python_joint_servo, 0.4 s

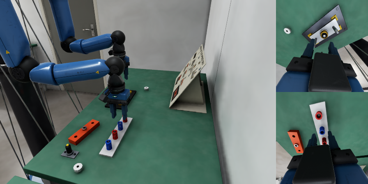R joints -9 -2 97 0 -95 -68, 421 -160 83, 0 0 -100, 98 -22 0, 40. L joints -15 -5 110 0 -105 -43, 387 131 136, 0 0 -100, -85 -53 0, 50. Torso joints 815. Base. Camera 556 -762 512, -7 88 -46, 100 7 -3
right.servo_j([-0.159, -0.032, 1.689, 0.003, -1.655, -1.194])
right.gripper.move(0.040)
left.servo_j([-0.268, -0.096, 1.922, 0.000, -1.827, -0.744])
left.gripper.move(0.050)
torso.move(0.815)
base.move(0.000, 0.000, 0.000)

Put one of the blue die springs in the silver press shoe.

left.servo_j([-0.209, -0.063, 1.888, 0.001, -1.826, -0.566])
